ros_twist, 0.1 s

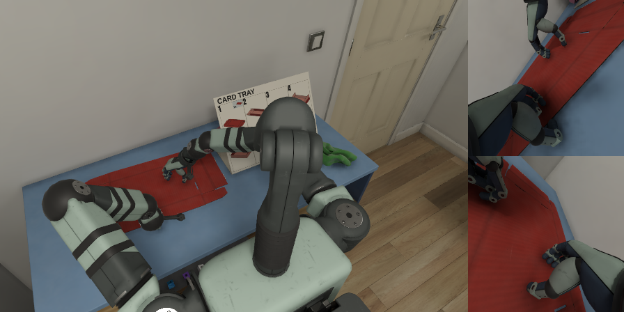R 628 14 14, 1 0 -100, 70 71 1, 49, tips 12 8 104, 18 70 105, 3 70 105, -10 70 102. L 503 137 -1, 9 -1 -100, -99 8 -9, 19, tips 14 -17 90, 14 -61 91, 5 -37 63, -8 -33 55. Base. Camera -152 192 911, 62 -34 -71, -48 -88 0

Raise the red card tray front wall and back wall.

right_twist: {linear: {x: 0.000, y: 0.000, z: 0.000}, angular: {x: 0.00, y: 0.00, z: 0.00}}
right_gripper: {position: 0.048}
right_thumb: {thumb_x: 0.000, thumb_y: 0.000, thumb_z: 0.000}
right_index: {index_x: 0.000, index_y: 0.000, index_z: 0.000}
right_middle: {middle_x: 0.000, middle_y: 0.000, middle_z: 0.000}
right_ring: {ring_x: 0.000, ring_y: 0.000, ring_z: 0.000}
left_twist: {linear: {x: 0.019, y: 0.000, z: 0.000}, angular: {x: 0.00, y: 0.00, z: 0.00}}
left_gripper: {position: 0.020}
left_thumb: {thumb_x: 0.000, thumb_y: 0.000, thumb_z: 0.000}
left_index: {index_x: 0.000, index_y: 0.000, index_z: 0.000}
left_middle: {middle_x: 0.000, middle_y: 0.000, middle_z: 0.000}
left_ring: {ring_x: 0.000, ring_y: 0.000, ring_z: 0.000}
cmd_vel: {linear: {x: 0.000, y: 0.000}, angular: {z: 0.00}}
